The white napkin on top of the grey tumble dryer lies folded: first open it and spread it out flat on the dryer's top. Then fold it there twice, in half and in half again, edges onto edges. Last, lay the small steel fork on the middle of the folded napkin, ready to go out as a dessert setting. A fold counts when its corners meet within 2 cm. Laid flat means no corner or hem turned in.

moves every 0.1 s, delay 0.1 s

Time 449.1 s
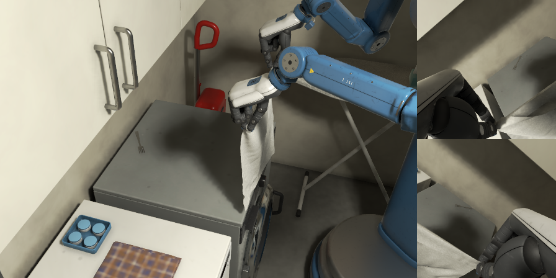C541 R559708598500600500405500530000t521555677i523573678m509564589r486561579l469560572e662707651 L532709512500600500595500470000t521444677i523426679m509436589r486439579l469440572e642641425

R503498500
R503498501 L502498498
hold
hold
hold
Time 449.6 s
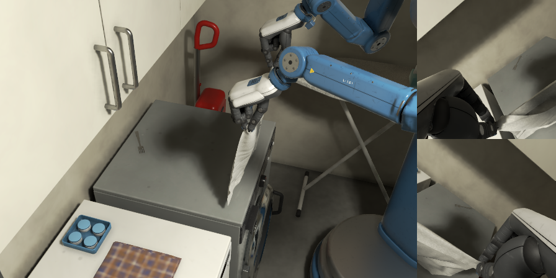C541 R559708598500600500405500530000t521555677i523573678m509564589r486561579l469560572e662707651 L532709511500600500595500470000t521444677i523426679m509436589r486439579l469440572e642640424

hold
hold
hold
hold
hold
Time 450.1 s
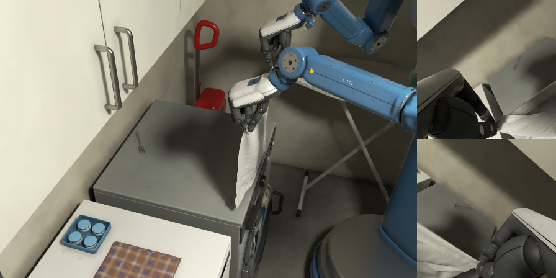C541 R559708598500600500405500530000t521555677i523573678m509564589r486561579l469560572e662707651 L532709511500600500595500470000t521444677i523426679m509436589r486439579l469440572e642640424

hold
hold
hold
hold
R496508501 L496509502500500502500
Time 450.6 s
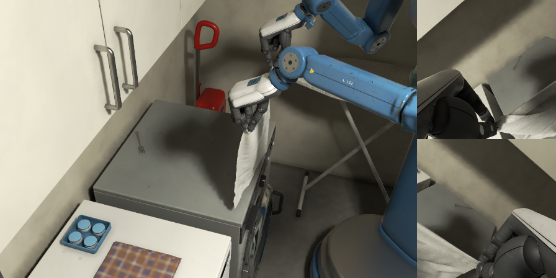C541 R559708598500600500405500530000t521555677i523573678m509564589r486561579l469560572e662707651 L532709511500600500595500470000t521444677i523426679m509436589r486439579l469440572e642640424

R488519503 L490520505501500504500e497512510
R480525506501500501500 L483528507502500506500e496517515
R473527508501500503500 L475528509502500507500
R467530511501500504500 L469531511502500509500
R463533513500500505500 L463532513503500510500
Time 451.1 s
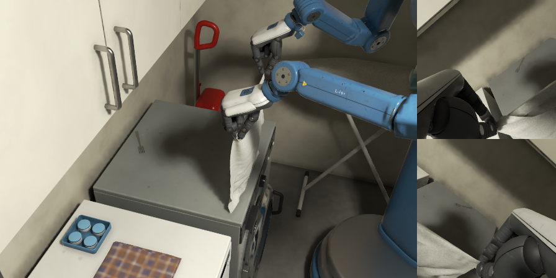C541 R552716600500600501405500530000t521555677i523573678m509564589r486561579l469560572e662707652 L526718514494600502595506470000t521444677i523426679m509436589r486439579l469440572e640647430

R459534514500500506500 L461534513503500511500
R458534514501501506500e486498503 L460534513503500512500
R461531513501501506500 L463532512503499513500
R465527512501500506500 L467527511503499512500
R471522510501500506500 L473522509502500511500
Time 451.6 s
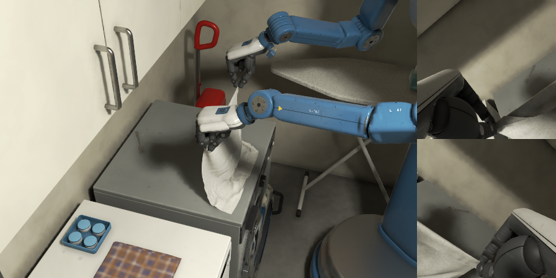C541 R530735607494600503405494530000t521555677i524573678m509564589r486561579l469560572e656706654 L503737521480598507593522470000t521444677i523426679m509436589r486439579l469440572e634658450

R476518508501500505500 L477517507501500510500
R481515506501500505500 L482514506501499508500
R486511505 L487511505501499506500
R493505503 L493505503
L499500501
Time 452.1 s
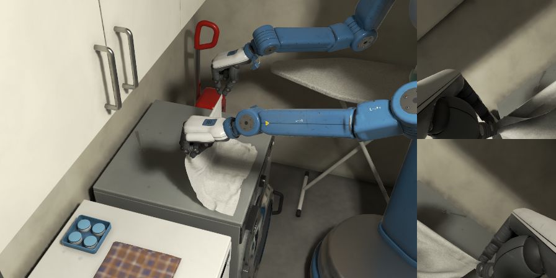C541 R514747612488599505405488529000t521555677i524573678m509564589r486561579l469560572e651706653 L488749526466594511589535471000t521444677i523426679m509436589r486439579l469440572e630663467

hold
hold
R501498500500501501500
R501499500
L501498501500500501500
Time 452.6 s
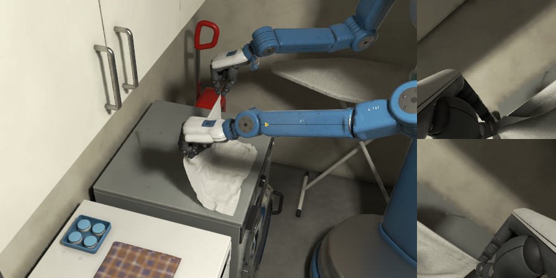C541 R514747613487599505406486530000t521555677i524573678m509564589r486561579l469560572e651706653 L487749526465593511588537471000t521444677i523426679m509436589r486439579l469440572e630664468

hold
L502499501
hold
L503498500
hold
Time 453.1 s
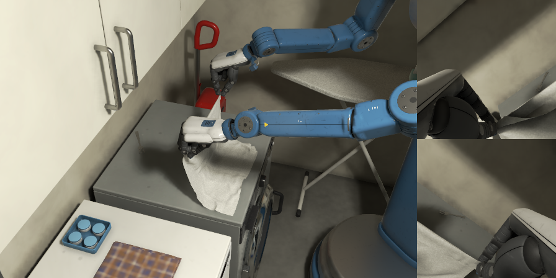C541 R513748613487599505406486530000t521555677i524573678m509564589r486561579l469560572e651706653 L487749526464593511588537471000t521444677i523426679m509436589r486439579l469440572e630665469

hold
hold
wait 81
R501498500
Re493504502 Le494498500
Re493508502 L503498500e495501497
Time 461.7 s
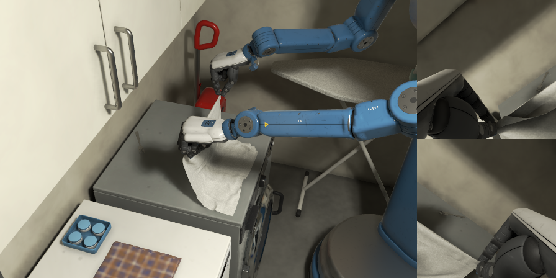C541 R513748613487599505406486530000t521555677i524573678m509564589r486561579l469560572e651706653 L487749526464593511588537471000t521444677i523426679m509436589r486439579l469440572e630665469

R502498499e493511501 Le496504496
Re493511500 Le496505497
Re492513500 Le496506496
Re491515500 Le495508495
R501498500e490517501 Le495509494
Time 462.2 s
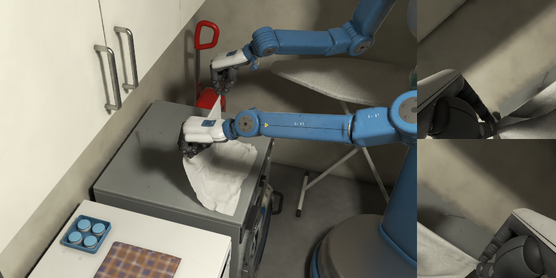C541 R513747612486599504406486530000t521555677i524573678m509564589r486561579l469560572e650711654 L487749526464593511588538472000t521444677i523426679m509436589r486439579l469440572e630669465

Re489518500 Le495509494
Re489518500 Le495509494
Re489518500 Le495509495
Re489518500 L502498500e495509495
Re488518500 Le494509495
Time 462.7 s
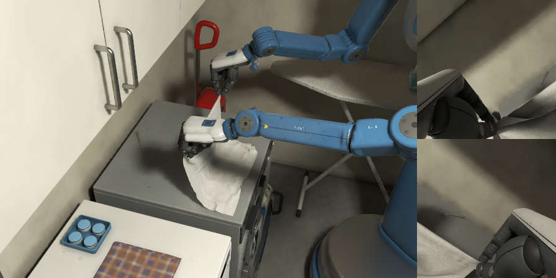C541 R513747613486599504406486530000t521555677i524573678m509564589r486561579l469560572e647721655 L487749526464593510588538472000t521444677i523426679m509436589r486439579l469440572e630676459

Re487519499 Le494509495
Re487519499 Le494509495
Re487519499 L502499500e494509496
R501498499e486518499 Le495509496
Re486518499 Le495509497
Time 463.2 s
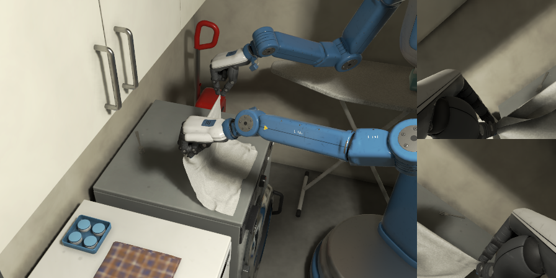C541 R513747613486599504406486530000t521555677i524573678m509564589r486561579l469560572e642731656 L487749527464593511588538472000t521444677i523426679m509436589r486439579l469440572e629683455

Re486518499 L502499500e495509497
Re486518499 Le494508497
Re486516499 Le494507498
R501499499e488513498 Le495506499
Re491510498 L502499500e496504501
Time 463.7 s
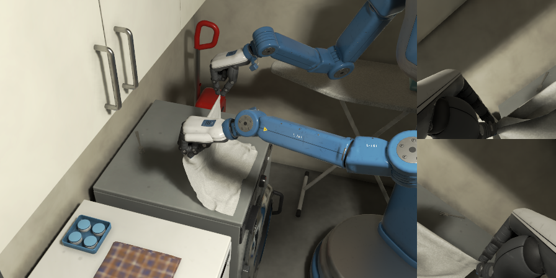C541 R513747613486599505406485530000t521555677i524573678m509564589r486561579l469560572e637740656 L487749526464593511588538472000t521444677i523426679m509436589r486439579l469440572e628689451

Re492507498 Le496502501
R502499500 L502499499
hold
hold
hold
hold
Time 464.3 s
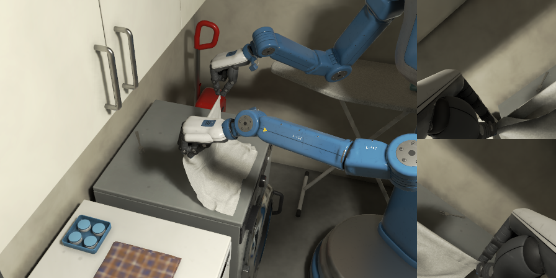C541 R513747613487599505406486530000t521555677i524573678m509564589r486561579l469560572e635743656 L487749526464593511588538471000t521444677i523426679m509436589r486439579l469440572e628690450

R494500502500499500500 L495501503501500500500
R486502506 L488502505
R483503508 L485503507
R483504508 L486503507
R486502506499500501500 L489502506500499500500
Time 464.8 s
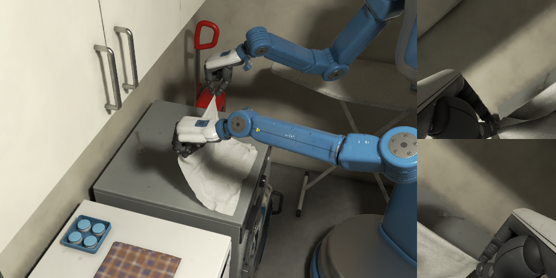C541 R507749615487599505405487529000t521555677i524573678m509564589r486561579l469560572e632743656 L481751529465593512588537472000t521444677i523426679m509436589r486439579l469440572e625689455

R490500504 L492500503
R496499502 L497498502
hold
hold
hold
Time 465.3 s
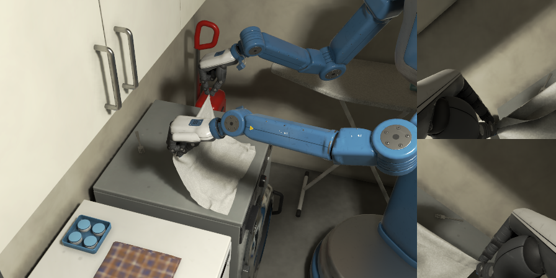C541 R503750617487599504405486530000t521555677i524573678m509564589r486561579l469560572e630742656 L478751530465593511589537472000t521444677i523426679m509436589r486439579l469440572e622687460

hold
hold
R501500500 L502500500
L502500500
hold
hold
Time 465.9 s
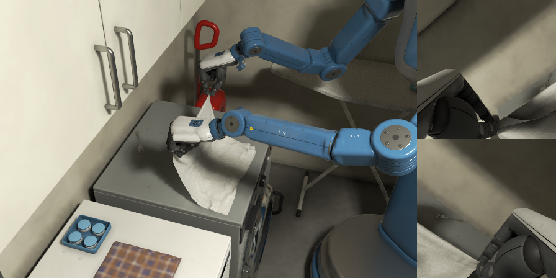C541 R503750617487599504405486530000t521555677i524573678m509564589r486561579l469560572e630742656 L478752530465593511589537472000t521444677i523426679m509436589r486439579l469440572e622688461

R501499499
R497500501 L501499501
R489500504 L499500502
R484500506 L497500502
R484500505 L497500502500501501500
R489500503500501500500 L499499501
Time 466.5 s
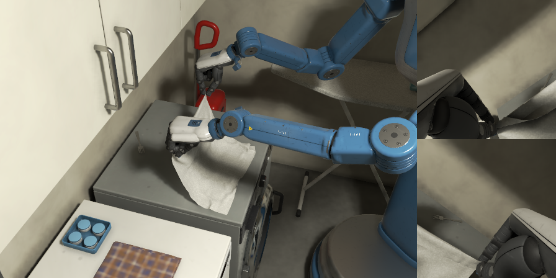C541 R499751618487599504405486530000t521555677i524573678m509564589r486561579l469560572e627741656 L477752531465593511589537472000t521444677i523426679m509436589r486439579l469440572e621687463

hold
R502497499501500501500 L503498499
hold
R502498500
hold
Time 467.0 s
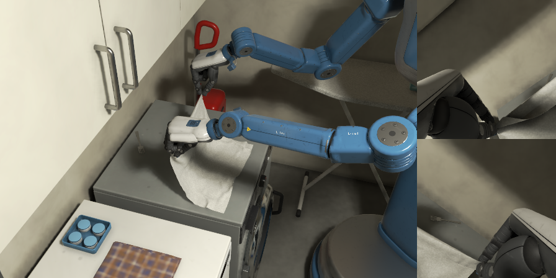C541 R495751619487599505406486530000t521555677i524573678m509564589r486561579l469560572e625740656 L475752531464593512588538472000t521444677i523426679m509436589r486439579l469440572e620687463

hold
hold
hold
hold
R505508497499500499500 L500508499499499497500
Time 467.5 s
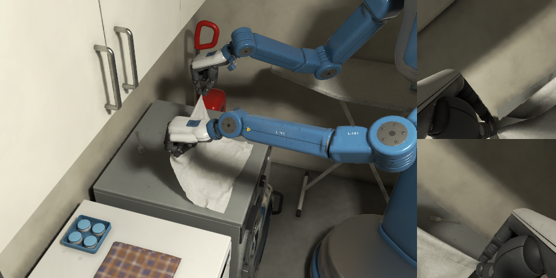C541 R495751619487599505406486530000t521555677i524573678m509564589r486561579l469560572e625740656 L475753531464593512588538472000t521444677i523426679m509436589r486439579l469440572e620687463

R509520493499500498500 L499517497498499495500
R515527490499500497500 L501522496498500494500
R521528488499500497500e514509495 L507524492498500492500
R531526484499500497500e519510496 L519523487498500491500
R539523481499500496500 L530520483499500491500
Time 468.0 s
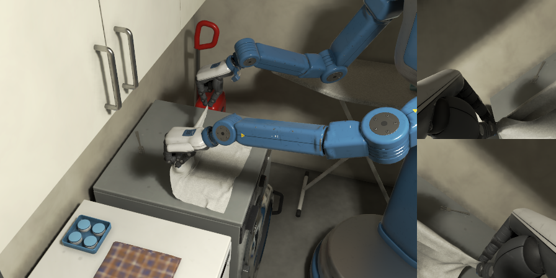C541 R502764615492600503405491530000t521555677i524573678m509564589r486561579l469560572e631743654 L477764529476597509592526471000t521444677i523426679m509436589r486439579l469440572e617685469

R544521478499500496500 L538520480499500490500
R545522479499500497500 L541522480500500489500e510505479
R541525482499499497500 L537524483500501490500e509505484
R534525486499498497500 L532524486500501491500e507506490
R527522489499498497500 L526522489500501491500
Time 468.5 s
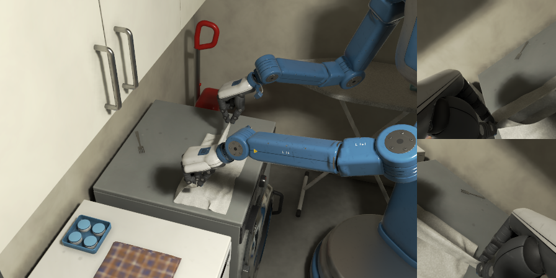C541 R525777604497600501404497529000t521555677i524573678m509564589r486561579l469560572e648749651 L496777519491599508595510470000t521444677i523426679m509436589r486439579l469440572e623688456

R524519490 L522519490501500492500
R520516491500499498500 L518515492501500494500
R516511493 L515511493500500496500
R509505496 L509505496500500497500
hold
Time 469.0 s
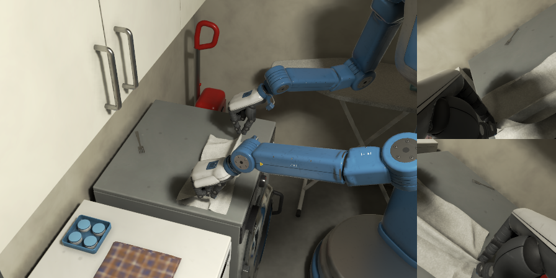C541 R535786599500600500404500527000t521555677i524573678m509564589r486561579l469560572e659750650 L506786515502600508596501470000t521444677i523426679m509436589r486439579l469440572e627692452

hold
R501499500 L502498501
hold
hold
hold
L502498499
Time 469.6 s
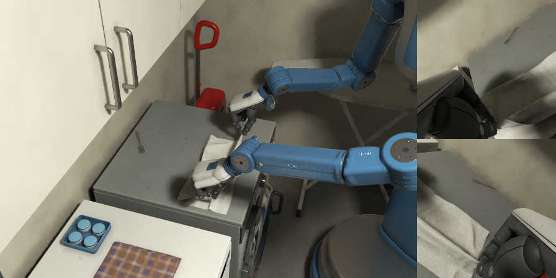C541 R535786599500600500404500527000t521555677i524573678m509564589r486561579l469560572e659750650 L506786515503600508595500470000t521444677i523426679m509436589r486439579l469440572e627692452

R501498499 L502498498
hold
hold
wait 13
R505500499498500493500 L507499498499501494500
R508501498495500486500 L512501496498501487500
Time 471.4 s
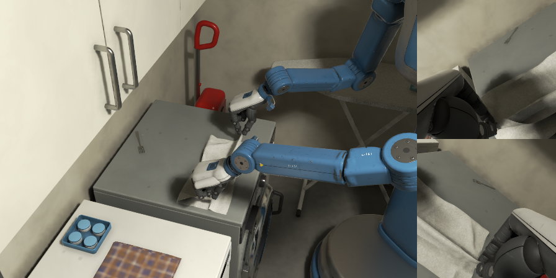C541 R535786599500600500404500527000t521555677i524573678m509564589r486561579l469560572e659750650 L506786514503600508595500470000t521444677i523426679m509436589r486439579l469440572e627692452

R508501498494500483500e474500494 L514501496498501485500
R509501498495501483500 L515501495497501485500
R508499498496501485500 L514500496497501486500
R507499498497500488500 L512499496498501488500
R505499499498500493500 L508498498499501493500
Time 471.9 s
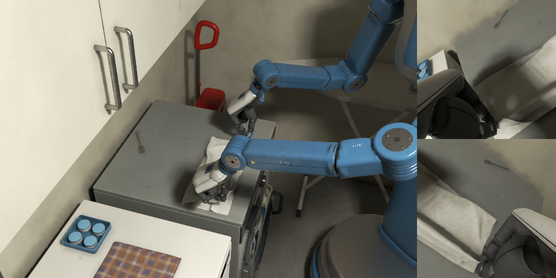C541 R540788598526596491408528527000t521555677i524573678m509564589r486561579l469560572e650750647 L514788512527596505592475469000t521444677i523426679m509436589r486439579l469440572e622688459

R503498499499500497500
hold
hold
hold
hold
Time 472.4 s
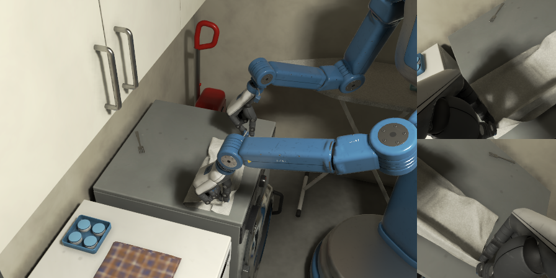C541 R542787598533594489410534526000t521555677i524573678m509564589r486561579l469560572e647750646 L515787511533594504590469469000t521444677i523426679m509436589r486439579l469440572e621688462

R501500500 L501499500
R501500501
L502499500
hold
hold
hold
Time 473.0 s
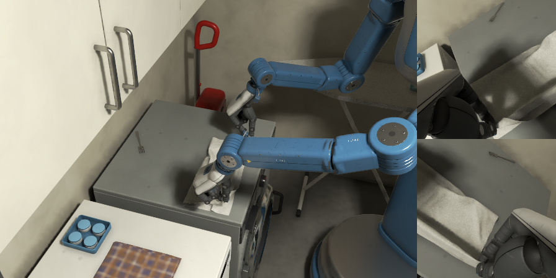C541 R542788598533594489410534526000t521555677i524573678m509564589r486561579l469560572e647750646 L515788512533594503590469469000t521444677i523426679m509436589r486439579l469440572e621688462

hold
R499506500502500507500 L500505500500499507500
R497514501505500514500 L499512500500499514500
R498515501506500517500 L499514500501499516500
R498512501505500518500 L498510501502499516500e513512485
R498510501504500516500 L498508502502499514500
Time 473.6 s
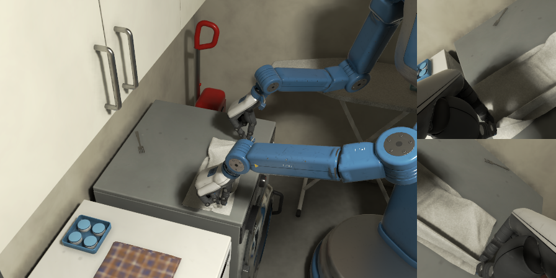C541 R540792599521598494406522528000t521555677i524573678m509564589r486561579l469560572e655750648 L514792512522598503593480469000t521444677i523426679m509436589r486439579l469440572e625692455

R498508501504500513500 L498507502502500512500
R498504500502500508500
R500501500 L501500500501500503500
hold
hold
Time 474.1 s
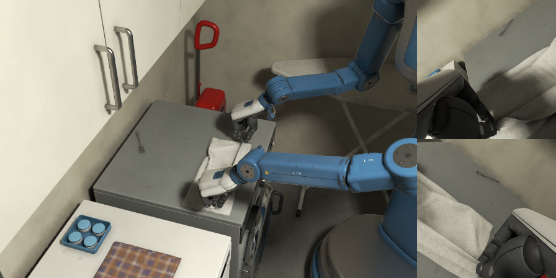C541 R537796599501600500404501528000t521555677i524573678m509564589r486561579l469560572e663750649 L511795513502600506595500470000t521444677i523426679m509436589r486439579l469440572e630695451

hold
hold
hold
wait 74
R502501500501500501500 L504499497502500499500
R503504501501501501500 L505499495504500499500
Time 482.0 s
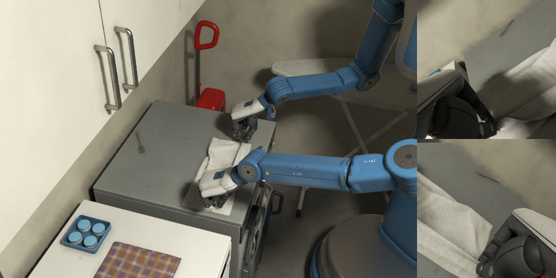C541 R537796599500600500404500528000t521555677i524573678m509564589r486561579l469560572e663750649 L511795513502600507595500470000t521444677i523426679m509436589r486439579l469440572e630695450

L504498495
R502500500 L502498498
hold
hold
hold
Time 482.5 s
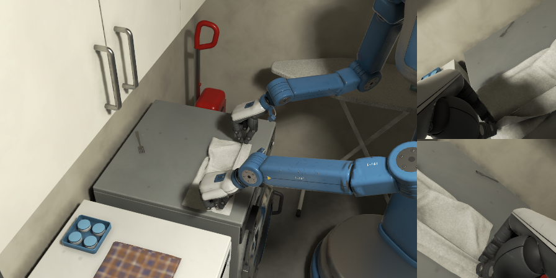C541 R537798599499600500404499529000t521555677i524573678m509564589r486561579l469560572e664751649 L512795512503599510595500470000t521444677i523426679m509436589r486439579l469440572e631696449

Rt503524491i505475489m500500501r500500501l501499501 Lt503474490i505525490m500501502r500500501l501501501
Rt501505497i501496497m500498507r500499502l502497504 Lt502494496i501500499m500502507r500503504l502503504
Rt500483500i498518501m500495509r500498507l501498507 Lt500518500i498481500m500502512r500502507l501502507
Rt500475501i498521500m500499507r500497512l501498507 Lt501523500i498474501m500502512r500502512l501502507
Rt500476501i498527500m500500504 Lt500525500i499478500m500500507r500501509l500501504
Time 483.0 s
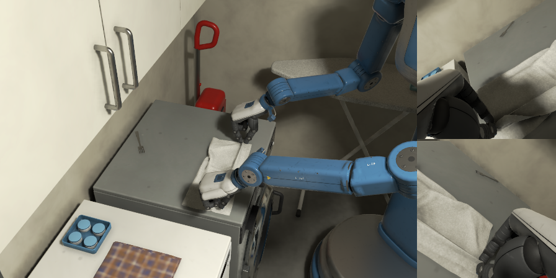C541 R537798600499600500404499529000t521555676i523575678m509562594r486560582l470557575e664751649 L512795512503599510595500470000t521445676i523425679m509437594r486441583l470443575e631696449

Rt500489500i499516499m500500503r500499506l500500502 Lt500512499i499487499m500500503r500501506l500501502
Rt500498500i499507500m500500503l500500502 Lt500503500i500495499m500500502l500500502
Ri500501500m500500503l500500502 Li499498500l500500502
Rt500501500m500500503l500500503 Ll500500503
Rm500500503l500500502
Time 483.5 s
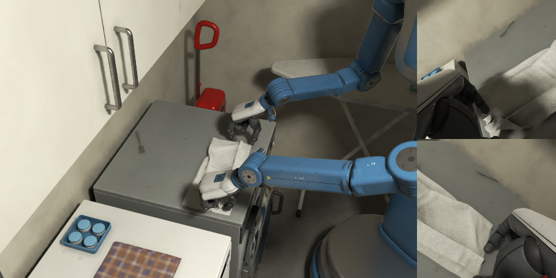C541 R537798600499600500404499529030t521530677i521603678m509561602r486557594l469556582e664751649 L512795512503599510595500470030t522469677i521397678m509439605r486443594l469444582e631696449

Rm500501503l501499502 Ll501500502
hold
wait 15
R502498499
hold
hold
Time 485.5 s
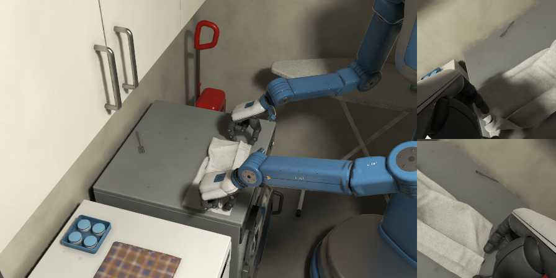C541 R537798599499600500404499529030t521531677i522602678m509562606r486557594l470555585e664751649 L512795512503599510595500470030t522469677i521397678m509439605r486443594l470444585e631696449

hold
R500487500 L502487497499500500500
R499476501500499499500e488498504 L503474494498500500500
R498469503e484497506 L504466488497500501500
R497469505e484498504 L505465484496500501500
R495471505e484499503 L506467482496500500500
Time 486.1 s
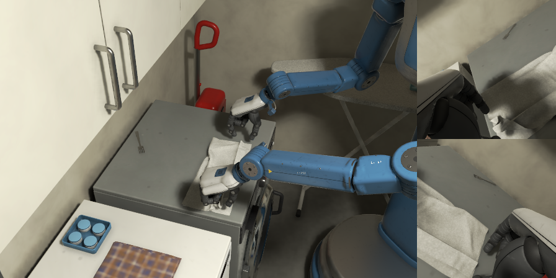C541 R537790600500600500404500528030t521531677i522602678m509562606r486557594l470555585e662750651 L512787509502600507595500470030t522469677i521397678m509439605r486443594l470444585e632691443

R495475506e484499502 L506471482496501500500
R496480505e486499502 L505478484497501500500
R497485504 L504482488498500500500
R499491502 L503489494
L502495498499500500500
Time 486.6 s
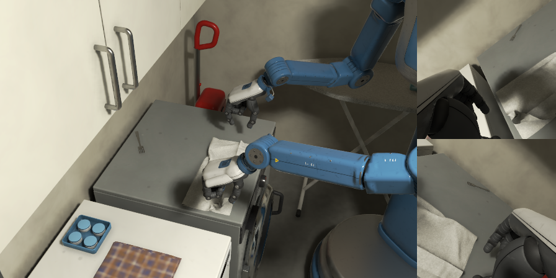C541 R534779603500600500404500528030t521531677i522602678m509562606r486557594l470555585e656749653 L514774501500600501595500470030t522469677i521397678m509439605r486443594l470444585e634684434

hold
hold
R497502497t500498500i500502500 L497504508t500501500i500499500
R492506495499501500500t500494500i500505500 L492510518t500505500i500496500e486504522
R489510494t500491500i500508500 L489516526t500508500i500493500
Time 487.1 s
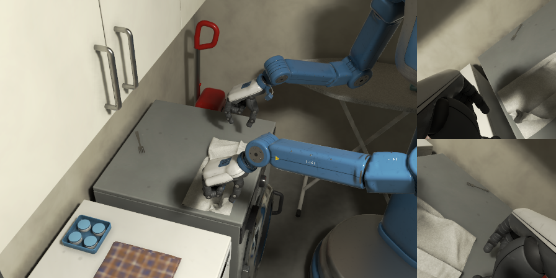C541 R534778603500600500404500528030t521531677i522603678m509562606r486557594l470555585e655749652 L514773500500600500595500470030t522469677i521397678m509439605r486443594l470444585e634684435

R488512494500501501500t500490500i500510500 L487517527t500510500i500491500
R491513494500501501500t500493500 L490519525t500510500i500490500
R495514495500501501500t500496500 L493519520t500511500i500489500
R499513497 L496517515t500511500i500489500
R501510498 L498514511t500511500i500490500
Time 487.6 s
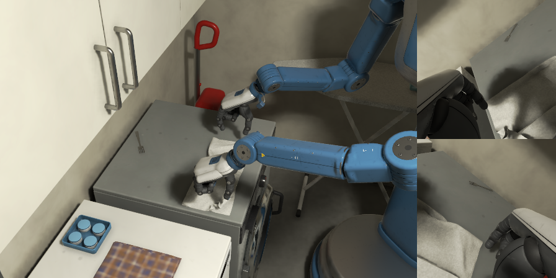C541 R527785600501600500405501530048t521519677i522615678m509562606r486557594l470555585e652750648 L507783514501600500595499470052t521484677i521383678m509438605r486443594l470444585e626689450

R501506499 L500508505t500508500i500493500
R501501500
hold
hold
L502499500500501500500
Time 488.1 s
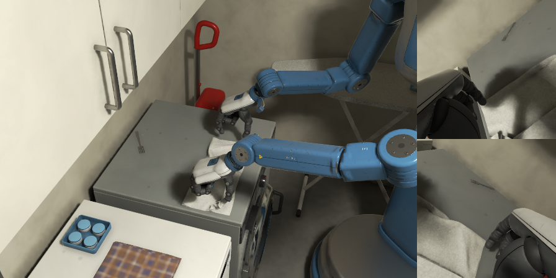C541 R527789600500600500405500530049t521518677i522615678m509562606r486557594l470555585e653751647 L506788517501600500595499470068t521495677i521372679m509438605r486443594l470444585e626691454

hold
hold
L502498500
hold
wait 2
R502508500 L501508500
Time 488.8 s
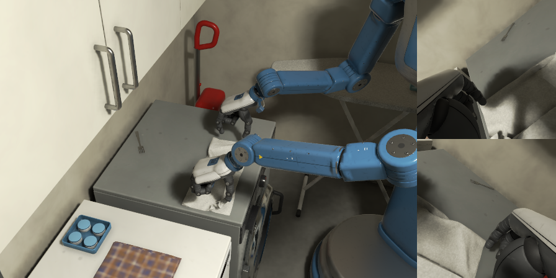C541 R527789600500600500405500530049t521518677i522615678m509562606r486557594l470555585e653751647 L506788517501600500595499469069t521495677i521372679m509438605r486443594l470444585e626691455

R502516500 L501518500500499501500
R502518500 L502521500e499509514
R502513500 L502516500
R502507499 L501507499
R502502499
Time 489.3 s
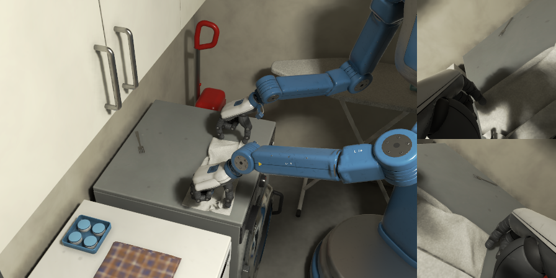C541 R527796600500600500405500530049t521518677i522615678m509562606r486557594l470555585e655751647 L505796517500600500595500470069t521495677i521372678m509438605r486443594l470444585e625694459

hold
hold
R500500498 L503502500
R499503496 L503504500
R500502497501500500500 L503503500
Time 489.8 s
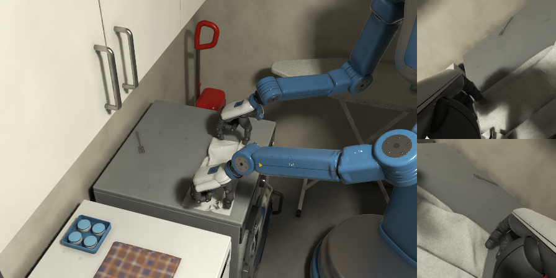C541 R527797599500600500405500530049t521518677i522615678m509562606r486557594l470555585e655751646 L506797517500600500595500470069t521495677i521372678m509438605r486443594l470444585e626695459

R501500499 L502500500
hold
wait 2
R502500500 L502499500
L502500500
R501501499 L502501500
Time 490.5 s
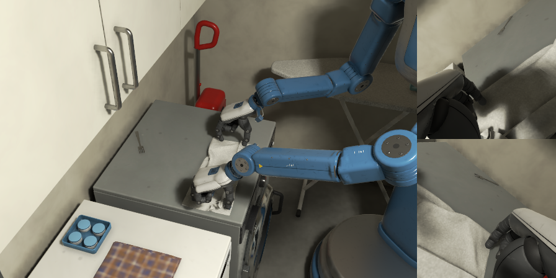C541 R527798599500600500405500530049t521518677i522615678m509562606r486557594l470555585e655751645 L506798517500600500595500470069t521495677i521372678m509438605r486443594l470444585e626696460

R501501499 L502501499
R501501500 L502501499
R502501500 L502501500
Rt501500500 Lt500498500i500502500r500500499
Lt500493500i500506500m500500497r500499496l500500497
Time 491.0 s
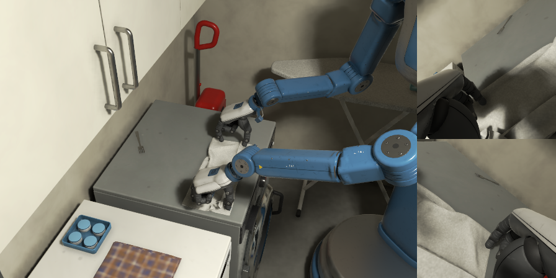C541 R527798599500600500405500530049t521518677i522615678m509562606r486557594l470555585e655751645 L506799517500600500595500470069t521495677i521372678m509438605r486443594l470444585e626696461

Lt501488500i501511500m500501495r500500496l501500496
Rt501499500 L502501499r500500496
Lt501492500m500500495r500500496l501499496
Ri499501501 L502501499i500504500m500500495r500500496
Lt500496500m500500496r500499496l500499497
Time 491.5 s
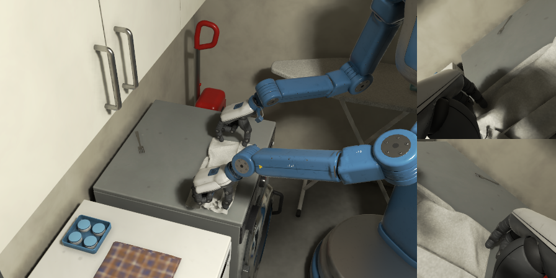C541 R527798599500600500405500530049t521518677i522615678m509562606r486557594l470555585e655751645 L506799517500600500595500470055t522486677i522381678m509439600r486443589l470444581e626696461

Lm500499498l500499498
Ri500501500 Lm500499500r499499500l500500499
Lm500499503r499499502l500501502
Rt501496500i500504499 L501501499t500501500i500499500r500500502
Rt501492500i500509499 L500501500t500510501i500490501m500500505r500500503l500500502
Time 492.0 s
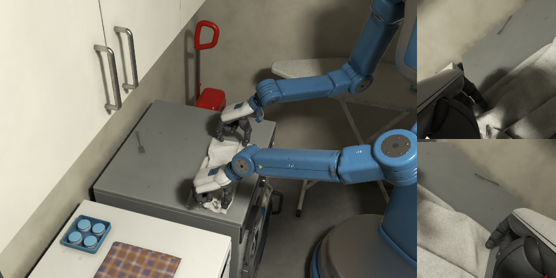C541 R527798599500600500405500530050t521518677i521615678m509562606r486557594l470555585e655751645 L506799517500600500595500470052t522484677i522384678m509438597r486442586l469443578e626696461

R501500500t501487499i501513499 L500501500t500519500i500481500m500500507r500501506l500500502
Rt501483499i501516499 L500500500t500520500m500500506r500501507l500500502
Rt500486499i501517499 L499500500t500516498i500485498r500500503l500500502
Rt499495500i500512499 L499500500t500511498i500489498r500500502l501500502
R502499499t499501501i500506500 L500500500i500492499l501500502
